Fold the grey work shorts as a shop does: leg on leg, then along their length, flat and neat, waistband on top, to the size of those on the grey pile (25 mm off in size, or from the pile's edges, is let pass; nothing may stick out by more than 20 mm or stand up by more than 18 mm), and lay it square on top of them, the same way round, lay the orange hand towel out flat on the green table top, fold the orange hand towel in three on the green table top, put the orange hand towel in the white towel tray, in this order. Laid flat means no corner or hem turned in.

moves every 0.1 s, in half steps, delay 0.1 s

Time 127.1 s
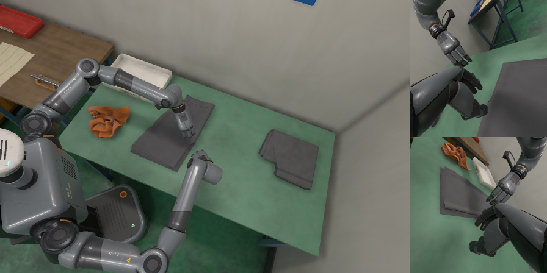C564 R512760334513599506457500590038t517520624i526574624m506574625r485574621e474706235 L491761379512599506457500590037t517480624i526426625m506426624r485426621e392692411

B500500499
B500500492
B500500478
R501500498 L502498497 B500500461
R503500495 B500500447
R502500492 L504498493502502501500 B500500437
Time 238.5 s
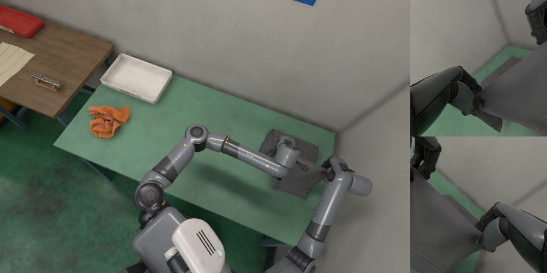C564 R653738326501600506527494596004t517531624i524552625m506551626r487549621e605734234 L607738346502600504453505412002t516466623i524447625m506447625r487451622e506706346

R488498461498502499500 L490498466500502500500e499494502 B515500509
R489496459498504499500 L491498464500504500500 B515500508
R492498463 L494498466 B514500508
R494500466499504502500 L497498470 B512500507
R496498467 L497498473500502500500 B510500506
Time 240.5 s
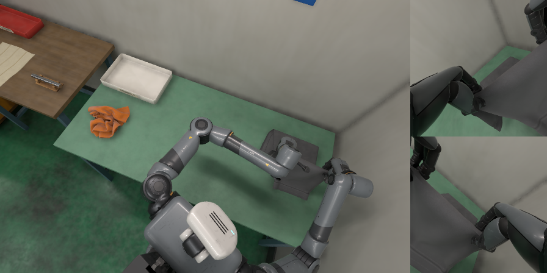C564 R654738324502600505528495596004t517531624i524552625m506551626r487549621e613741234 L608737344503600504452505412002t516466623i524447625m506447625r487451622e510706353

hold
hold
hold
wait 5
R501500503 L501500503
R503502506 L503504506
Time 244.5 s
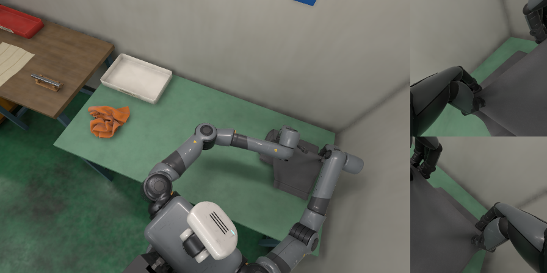C564 R664755347499600497528503596004t517531624i524552625m506551626r487549621e611731254 L618754367498600497452497412002t516466623i524447625m506447625r487451622e514711351

R491502483 L493500484 B509500505
R490500478499502502500 L490500481 B511500507
R490500473 L491500476500502500500 B512500507
R490498469500502500500 L489500471 B514500508
R489500463500502500500 L491500467500502500500 B515500508
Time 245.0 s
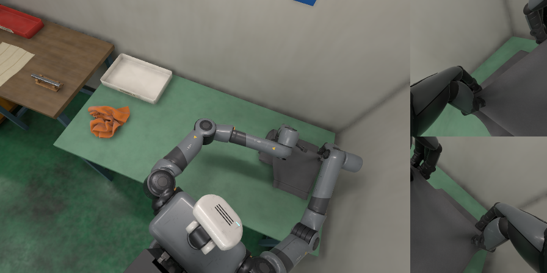C564 R663755348499600497527503596004t517531624i524552625m506551626r487549621e615737255 L616754368499600497453497412002t516466623i524447625m506447625r487451622e514712357

R491500460500504500500 L492498465499502502500 B515500508
R492500458 L493498464499504502500 B515500508
R490498457499502502500 L493498464500504500500 B516500508
R491500460499504502500 L492498465 B515500508
R493500464 L493500468498504499500e498496503 B514500508
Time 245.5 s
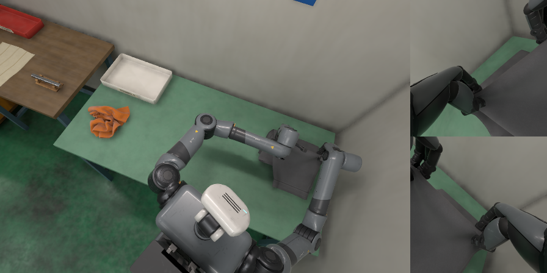C564 R662755349499600497527503596004t517531624i524552625m506551626r487549621e620743255 L616754369498600497454497411002t516466623i524447625m506447625r487451622e514713364

R493500464497502501500 L495500469 B513500507
R494498466498502499500 L497498470 B512500506
R498500468500502500500 L500498472499502502500 B510500505
R499500474499502502500 L500498477499504502500 B508500504
R500498479499502502500 L501498482 B505500503
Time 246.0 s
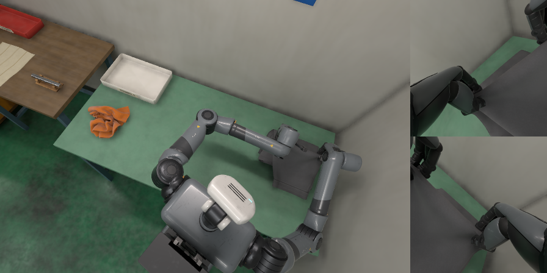C564 R663755348499600497527503596004t517531624i524552625m506551626r487549621e624747255 L617754368498600496453496412002t516466623i524447625m506447625r487451622e516713369

R499498486500502500500 L502498489500502500500 B503500501
R502498489500502500500 L502498492
R505496491500502500500 L504498493
R503498495
hold
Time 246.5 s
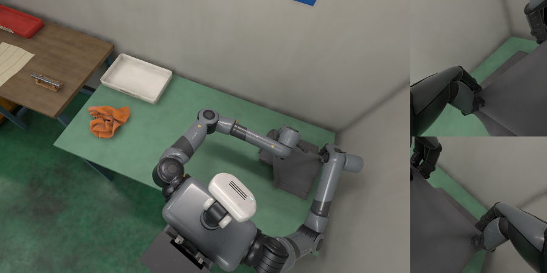C564 R664755347499600497528503596004t517531624i524552625m506551626r487549621e624747254 L618754367498600497453496412002t516466623i524447625m506447625r487451622e517713369

hold
hold
R501500503 L501502503
R501502505 L501504505
R503504506 L503504506
R502506508 L503504506
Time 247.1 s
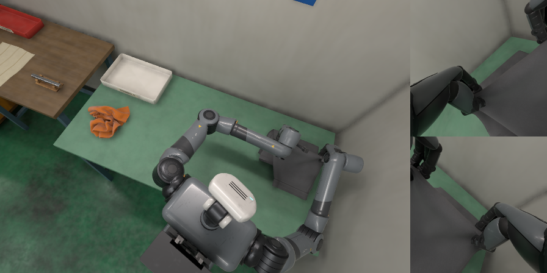C564 R664756348499600497528503596004t517531624i524552625m506551626r487549621e624747255 L618755368498600497453496412002t516466623i524447625m506447625r487451622e517713369

R502506508 L502506508
R503506511 L501508510
R504508514498500499500 L502510513
R504510516497500501500 L505510515497500501500
R504512516 L505512515
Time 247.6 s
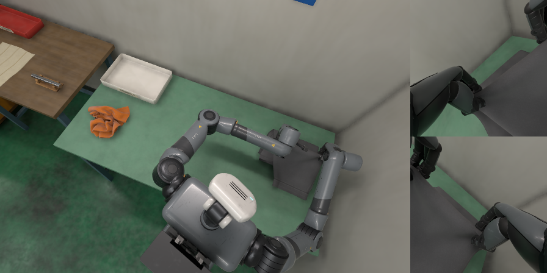C564 R665758351499600496528505596004t517531624i524552625m506551626r487549621e624746257 L619757371498600496453495412002t516466623i524447625m506447625r487451622e518714368

R506514517 L506514517
R506514517 L505516519
R508516518498500499500 L507516520
R508518521 L507518520
R507518523 L508520521497500501500
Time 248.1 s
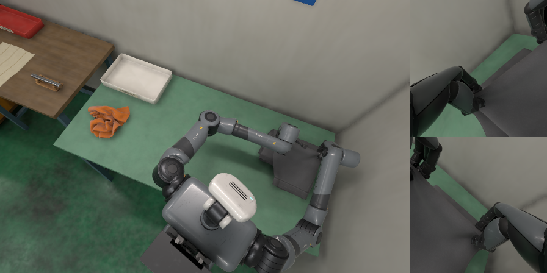C564 R667762355499600495528506596004t517531624i524552625m506551626r487549621e624745262 L621761376497600495453495412002t516466623i524447625m506447625r487451622e519716367

R507520520497500501500 L507520523
R508520521 L508520521
R508520521 L506520522500502500500
R507520520497502501500 L507520520497502501500
R507518520 L508518518497500501500
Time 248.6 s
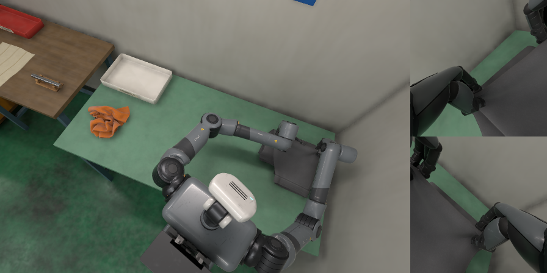C564 R670768361498600493528507596004t517531624i524552625m506551626r487549621e623742267 L623767381496600494452493413002t516466623i524447625m506447625r487451622e521717366

R505520519497500501500 L506518517497500501500
R506518517 L506518517
R505516515498500499500 L504518516497500501500
R504514514498500499500 L505516515
R505514512497500501500 L505512512
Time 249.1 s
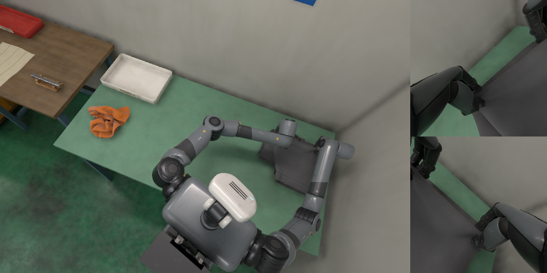C564 R671773366498599490528510595004t517531624i524552625m506551626r487549621e622740273 L625773386495599491452489413002t516466623i524447625m506447625r487451622e523719363

R505512512 L504510509499500502500
R503510511 L502510508
R502508508 L502510508
R501506505 L502508508
R501506505497500501500 L501506505
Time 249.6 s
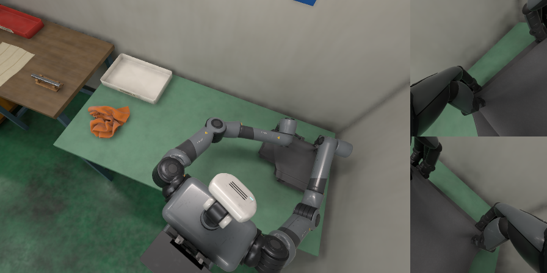C564 R672776368497599489528511595004t517531624i524552625m506551626r487549621e621738276 L626775388494599490452489413002t516466623i524447625m506447625r487451622e525720361

R501506505 L501506505498500499500
hold
L501500503500500500500
R500500500 L500498500
R500500500
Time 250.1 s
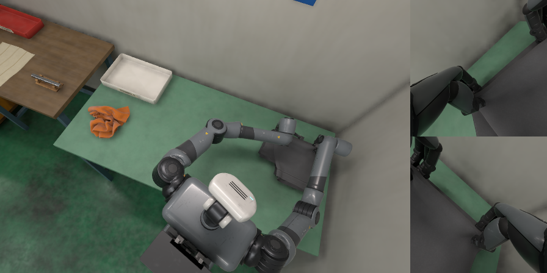C564 R673777369497599488528512595004t517531624i524552625m506551626r487549621e621737277 L627776389494599489452488413003t516466623i524447625m506447625r487451622e526720361

hold
hold
hold
R502500501 L502502501
hold
hold
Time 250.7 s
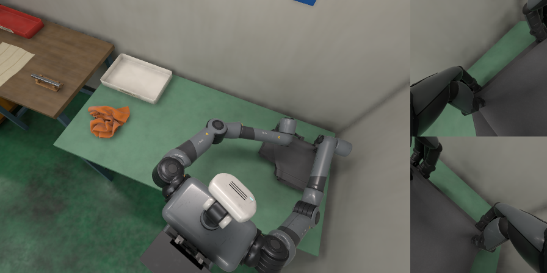C564 R673777369497599488528512595004t517531624i524552625m506551626r487549621e621737277 L627777389494599490452488413003t516466623i524447625m506447625r487451622e526720361

hold
R499500502 L499498502
R501500503 L501498503
R501500505 L501500505499500502500
R502500508 L502500508
R502502508 L502500508
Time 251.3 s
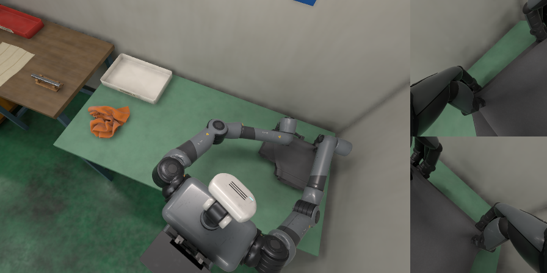C564 R673777370497599488528512595004t517531624i524552625m506551626r487549621e621736279 L627777390494599489453487413003t516466623i524447625m506447625r487451622e527720360

R504502509497502501500 L504502509498500499500
R503502511 L504502509497500501500
R503504511 L503502511
R504506509497500501500 L504506509497500501500
R502508508 L503508506497500501500
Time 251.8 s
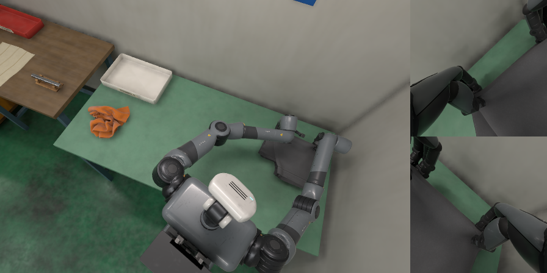C564 R674778372496599486529515595004t517531624i524552625m506551626r487549621e619732283 L628778393493599487453485413003t516466623i524447625m506447625r487451622e530719357

R502508508497500501500 L501508505496500502500
R501508505497500501500 L501508505
R501506505497500501500 L501506505
R501506503497500501500 L501506503499500502500
R499504502
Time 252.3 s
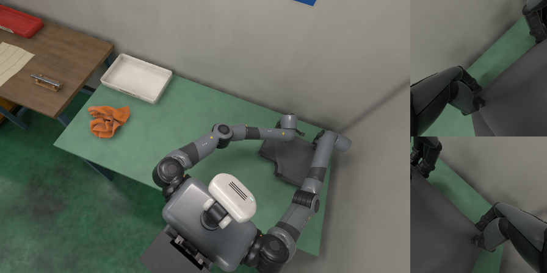C564 R674780373495599484528517594004t517531624i524552625m506551626r487549621e618727288 L628779394491598485453482413003t516466623i524447625m506447625r487451622e533719355

hold
hold
hold
R502502504t503532488 L501502503
Rt502523492i499491496m500496496r500504501 L501502505t503480493i499510496m500503498r500495500
R501500505t501504498i501509500m500512499r499513501 L503502506501500498500t501499499i501492500m500489500r499487501
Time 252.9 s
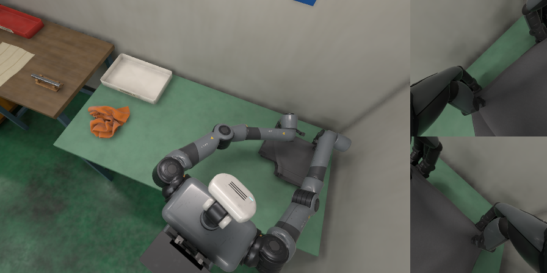C564 R675780373495598483528517594005t517531624i524552625m506552626r487551622e617727289 L628779394491598485453482413003t516466623i524446625m506446625r487450622e533719354

R503498506t500488500i502523500m500525501r498522500 Lt500515500i502481500m500482500r498476501
R503498506503500499500t500484500i502519500m500519500r498522499 L501500505t500519501i502482500m500479500r498478499
R503496506t500483500i502519499m500513498r499514499 L501498505501500498500t500519500i502482498m500486499
Rt500492500i501508499m500505498r499507499 L502496504t500508500i501492499m500493499r499493499
R503496502501500498500t500498500i500503500 L503498502501502498500t500501500
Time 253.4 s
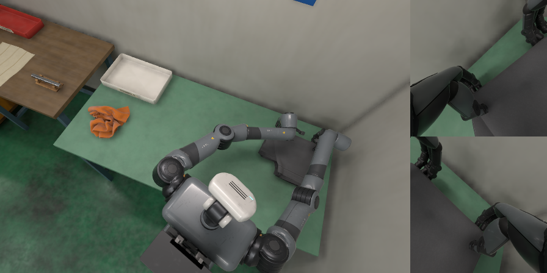C564 R675780375495599485528516594044t517516623i526577625m506575625r485576621e616724291 L629779395492599485453484413044t517485623i526424624m506424624r485424621e534719353

R502498504t500501500i500499500 L503498502503502499500r500499500
R501498505503500499500 L502498504504500498500
R501498505505500499500t500501500 L501498505i500501500
R502498504 L501498505504500498500
R502498504503500499500 L502496504
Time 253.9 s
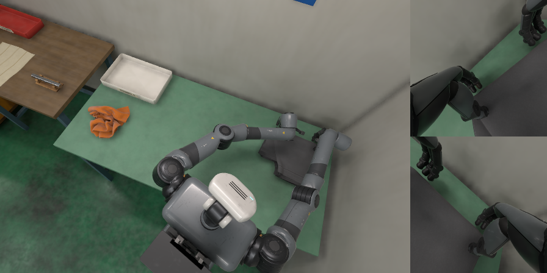C564 R676779376496599487529513595045t517516624i526577624m506577624r485577621e616724291 L630779397494599488452486413045t517484624i526423624m506422624r485423621e533719354

R501496505505498499500 L500498504504500498500
R501496503505500499500 L500496504505500499500
R500494500505500499500 L499494502505500499500
R500486500505500499500 L498486499504500498500
R499482497505500499500 L497482498504498498500e483490518
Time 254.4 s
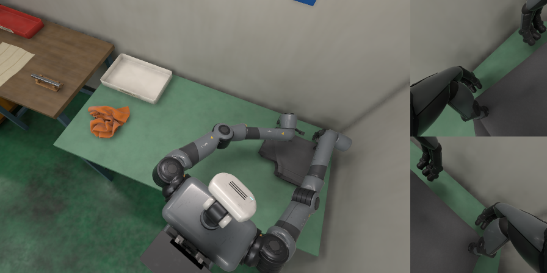C564 R676778377498600491528509595044t517516624i526577624m506577624r485577621e618727288 L630777398496600492452491413044t517484624i526423624m506422624r485423621e531719356

R497476498505500499500 L497476498506500497500
R499476495505500499500 L498474496506500497500
R499472495505500499500 L498474496504500498500
R499472495505500499500 L499472495504500498500
R497472489508500498500 L495470493506500497500
